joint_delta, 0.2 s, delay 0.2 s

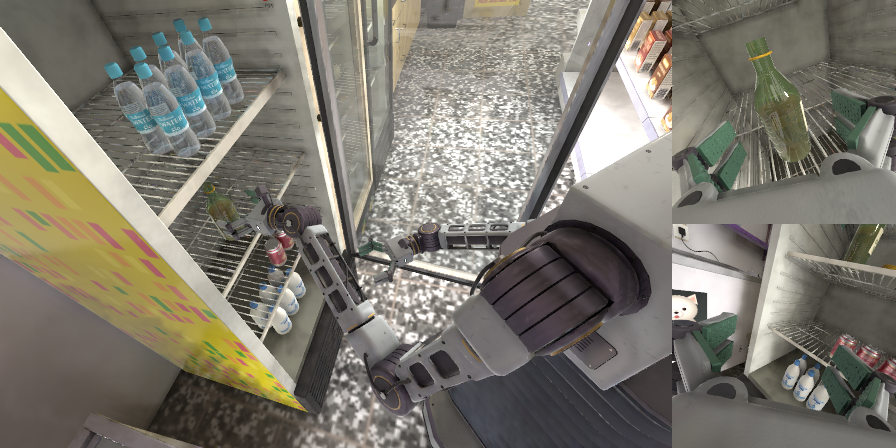R joints 20 -6 -45 53 114 -42 67, 494 274 836, 13 99 -8, 99 -13 1, 112. L joints 8 23 9 105 -21 -49 -139, 678 558 1111, 80 56 -21, 57 -82 0, 112. Torso joints 455. Camera -35 524 1731, 62 -21 -75, -46 -88 -14

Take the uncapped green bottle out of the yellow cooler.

R498504498509498503506500 L500500500501500500500500
